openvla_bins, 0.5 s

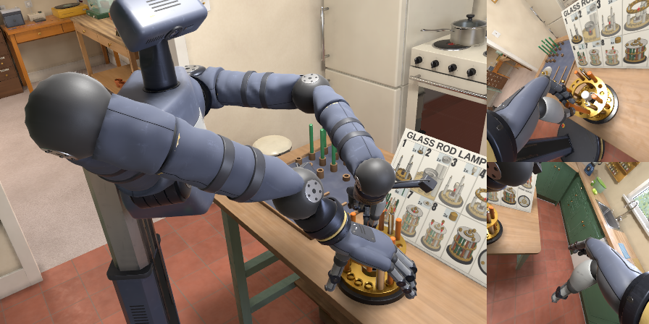R 201 196 734, 11 86 49, 99 -8 -8, 96, tips 15 -12 123, 21 106 124, 4 106 125, -13 107 122, -28 104 102. L 292 142 1034, 8 86 51, -14 52 -85, 4, tips 15 -36 125, 24 -55 125, 6 -56 126, -10 -43 56, -22 -42 51. Base. Camera 892, -11 -86 -49

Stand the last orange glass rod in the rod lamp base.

128 128 128 128 128 128 255 128 128 128 128 128 128 128 128 128 128 128 128 128 128 128 130 147 139 130 128 128 0 129 128 128 128 128 128 128 129 128 128 128 128 128 128 128 128 128 128
